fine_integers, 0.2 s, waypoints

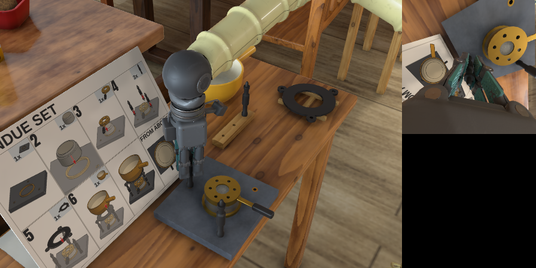R 628 295 86, 0 0 -100, -77 63 0, 14. Camera 215 824 770, 44 -61 -66, -81 -58 0
62788,29483,8568,-13469,28381,-15,1372

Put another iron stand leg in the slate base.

62743,29553,8269,-7143,30596,-13,0
